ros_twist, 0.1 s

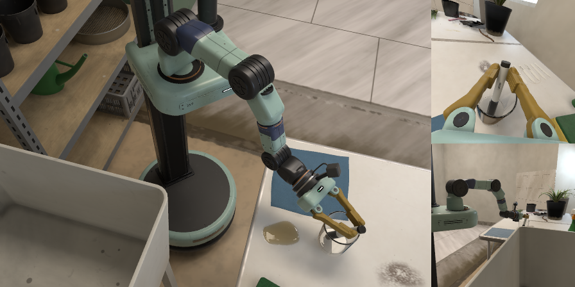R 576 152 123, 94 28 -21, 29 -96 0, 15. Camera 716 -275 886, -51 29 -81, 49 87 1

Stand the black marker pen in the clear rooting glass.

twist: {linear: {x: 0.000, y: 0.000, z: 0.000}, angular: {x: 0.00, y: 0.00, z: 0.00}}
gripper: {position: 0.048}
